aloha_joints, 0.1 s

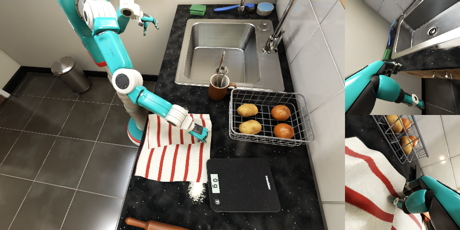R joints -21 48 49 48 59 -33 -22, 116 -586 21, -2 -16 -99, 65 -76 11, 0, tips 10 21 82, 15 30 82, 2 31 83, -8 28 81, -18 47 72. L joints 17 -2 -53 129 -21 -115 42, 253 -25 129, 0 0 -100, -100 0 0, 63, tips 10 8 81, 14 -69 82, 3 -70 83, -8 -70 80, -19 -69 68. Torso joints 449. Camera -58 -731 625, 21 43 -88, 81 -58 -9
[0.301, -0.038, -0.930, 2.249, -0.370, -2.007, 0.724, 1.00, 0.010, 0.008, 0.081, 0.014, -0.069, 0.082, 0.003, -0.070, 0.083, -0.008, -0.070, 0.080, -0.019, -0.069, 0.068, -0.369, 0.834, 0.863, 0.831, 1.029, -0.582, -0.385, 0.00, 0.010, 0.021, 0.082, 0.015, 0.030, 0.082, 0.002, 0.031, 0.083, -0.008, 0.028, 0.081, -0.018, 0.047, 0.072, 0.449]

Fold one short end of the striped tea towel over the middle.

[0.301, -0.038, -0.930, 2.249, -0.370, -2.007, 0.724, 1.00, 0.010, 0.008, 0.081, 0.014, -0.069, 0.082, 0.003, -0.070, 0.083, -0.008, -0.070, 0.080, -0.019, -0.069, 0.068, -0.365, 0.854, 0.855, 0.807, 1.043, -0.621, -0.388, 0.00, 0.011, 0.030, 0.079, 0.014, 0.027, 0.080, 0.003, 0.027, 0.081, -0.008, 0.028, 0.081, -0.018, 0.047, 0.072, 0.449]
